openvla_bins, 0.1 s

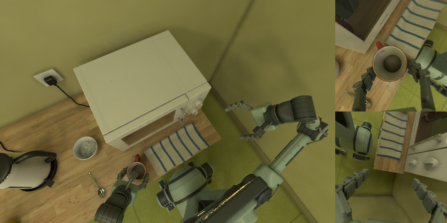R 276 49 652, -42 23 88, -46 -89 0, 116. L -134 267 672, 10 -8 99, 96 29 -8, 77. Camera 824, 4 -36 -93

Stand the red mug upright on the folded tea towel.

128 128 128 128 128 128 255 143 119 131 128 128 128 139
